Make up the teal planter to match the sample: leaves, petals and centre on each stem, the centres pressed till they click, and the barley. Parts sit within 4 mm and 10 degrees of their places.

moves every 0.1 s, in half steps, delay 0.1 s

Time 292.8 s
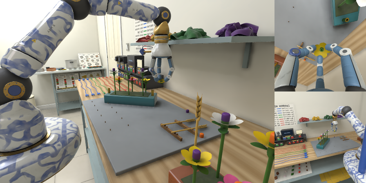C516 R522529428499600498582502557031t500479647i522512648m478511647e445462401

R431446561498474504500
R427450563498474506500
R425454565498476506500
R425460565498478504500
R423466565498480504500
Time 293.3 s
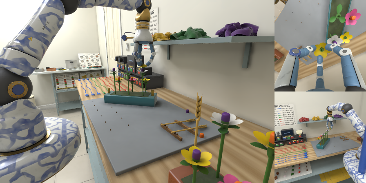C516 R499514447497600495564506577031t500479647i522512648m478511647e436458403

R429482559500484502500
R441500553500488502500
R462520532500492502500
R484532514500496502500
R494528502
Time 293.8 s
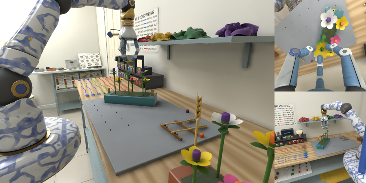C516 R486515458497600494556507583031t500479647i522512648m478511647e431458405

R498518500
R500508500
R502504498
hold
hold
